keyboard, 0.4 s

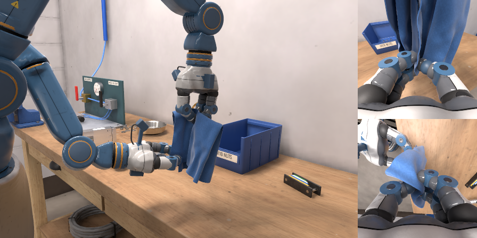R 36 150 677, -8 100 -5, 81 9 58, 0, tips 0 -7 111, 17 9 114, -17 9 114. L -14 255 674, 93 18 33, 33 0 -94, 0, tips 0 9 113, 15 -8 115, -15 -8 115. Camera 385, 0 23 97, 100 0 0

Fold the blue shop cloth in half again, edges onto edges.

R> a1 f1 q3 L> a3 f2 s3 k2 e1
